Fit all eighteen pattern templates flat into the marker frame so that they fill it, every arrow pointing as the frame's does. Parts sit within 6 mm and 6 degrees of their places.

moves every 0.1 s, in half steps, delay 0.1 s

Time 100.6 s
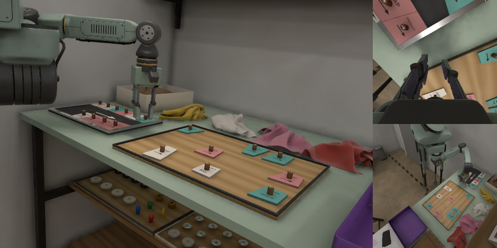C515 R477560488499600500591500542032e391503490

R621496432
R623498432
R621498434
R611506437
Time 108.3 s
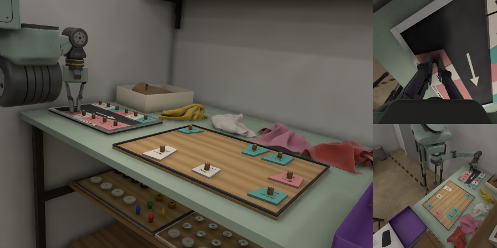C515 R403570533500600500590500543011e353545466

hold
hold
R498500498500500500520
hold
hold
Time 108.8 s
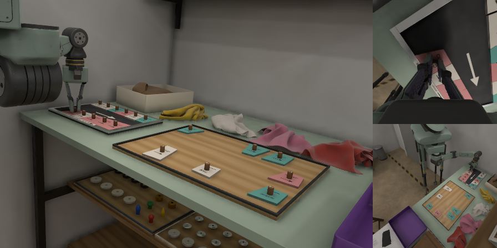C515 R402570532500600500590500543018e353545466

hold
hold
hold
hold
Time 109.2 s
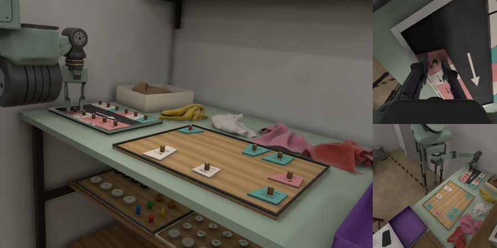C515 R402570532500600500590500543031e353545466

hold
R500492500
R500482500
R500470500e496468504
R500462502e494458503
R500464502e496462504
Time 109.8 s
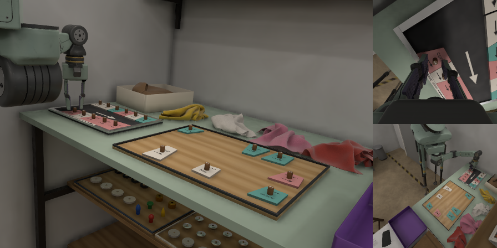C515 R402565532500600500590500543031e352539467

R502474500e496468502
hold
R500496500
hold
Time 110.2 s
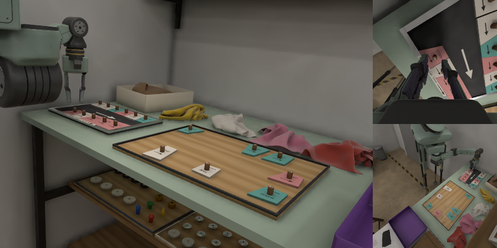C515 R403561533500600500590500543031e352535467

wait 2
R504500498 B500500502
R510500497500502500500 B500500505
R519500496500504500500 B500500509
R527500495500504500500 B500500512
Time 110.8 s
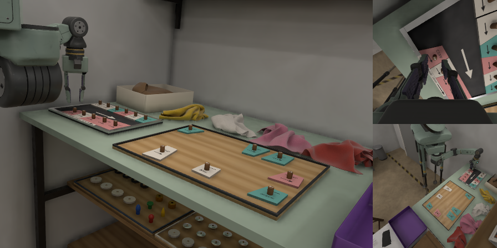C515 R403561533500600500590500543031e351535467

R533500493500506500500 B500500515
R537500492500508500500 B500500517
R541500488500508500500 B500500520
R545500488500508500500 B500500522
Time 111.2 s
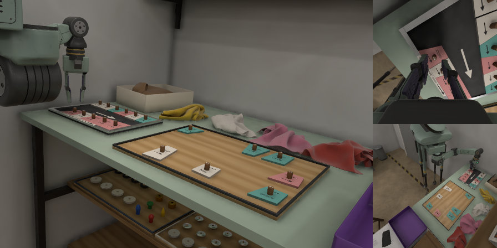C515 R403561532500600500591500543031e350535469

R545500488500508500500 B500500523
R547500489500510500500 B500500523
R548500487500510500500 B500500523
R545500488500508500500 B500500522
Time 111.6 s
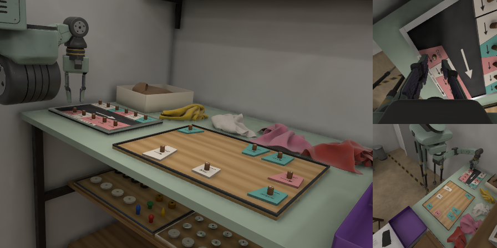C515 R403561532499600500590500543031e347535471

R543500490498508498500 B500500521
R539500492498508498500 B500500519
R535500491500508500500 B500500518
R529500493500506500500 B500500514
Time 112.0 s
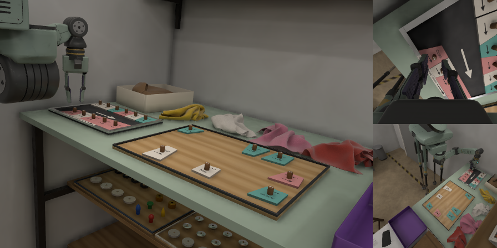C515 R403561533500600500590500543031e344535473

R521500494500504500500 B500500511
R515500495 B500500507
R508500499
hold
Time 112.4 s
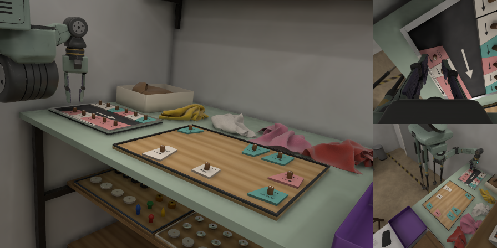C515 R403561533500600500590500543031e344535474

R500500500
hold
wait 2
Re500492500
R502498498e494482495
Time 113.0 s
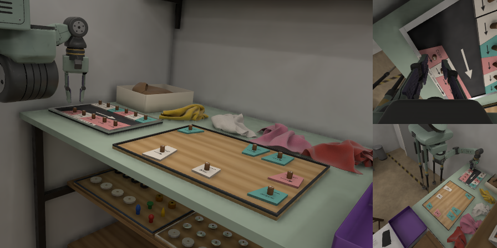C515 R403561533500600500590500543031e343534474

R509496491500502500500e494476495
R518496482500506500500e494476495
R537496470500512500500e494460495
R555496455500518500500e495438493
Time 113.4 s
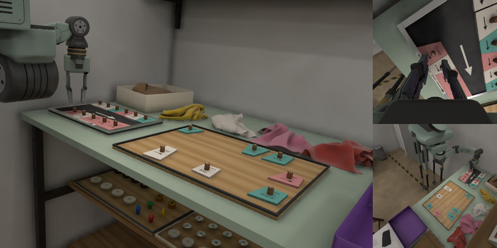C515 R408560528500600500593500538031e342528473

R575496437500524500500e501408494
R590498421500528500500e509392495
R597498413498528498500e525420513
R599500413498530498500e535464532
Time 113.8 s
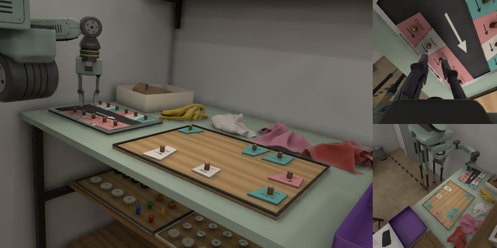C515 R424560514499600500598501522031e345510473

R603498410498532498500
R604496406498532498500
R604498404498532498500
R608500406498532498500
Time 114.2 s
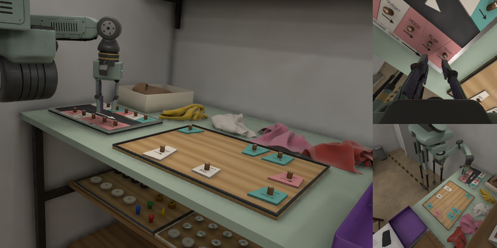C515 R445559495499600500600501499031e356506485

R605500410500530500500
R607500410500532498500
R605502410498532498500e628494563
R607502410498532498500
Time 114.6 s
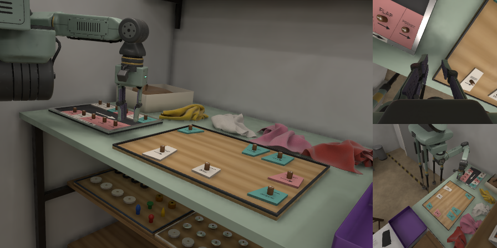C515 R467559476499600501597501477031e380502498

R609500410498532498500
R607500412498532498500
R603502412498532498500
R601502412500530498500
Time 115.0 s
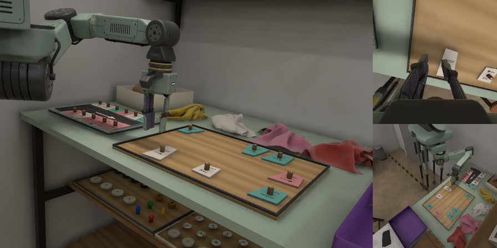C515 R489560458499600500590501456031e412499504

R603500410500530498500
R603496410500532498500
R603496412498532498500
R603500414498532498500
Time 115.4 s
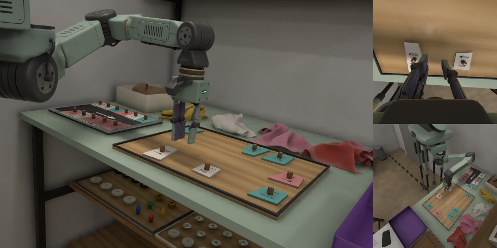C515 R510559440499600500578501437031e442497499

R605502412498532498500
R605502410500532498500
R603500410500530498500
R605500410498530498500
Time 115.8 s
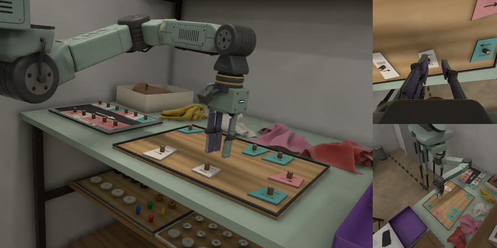C515 R531560421499600500562501421031e469499486

R597504419500528498500
R584508428500526498500
R566516442500522498500
R550522459498516496500
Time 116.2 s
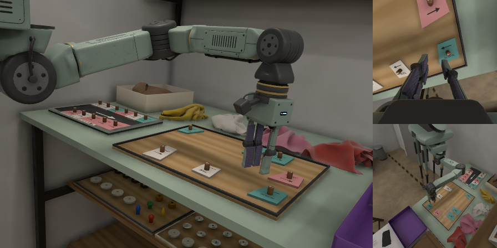C515 R548561406498600500546501411031e485503469

R530520477
R515512489500504498500
R506506497
hold
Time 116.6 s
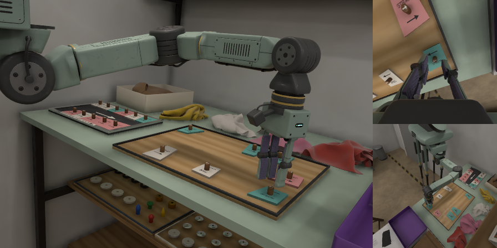C515 R552564402499600500542501409031e488505466

hold
hold
R498510502
R498520502
R498526502
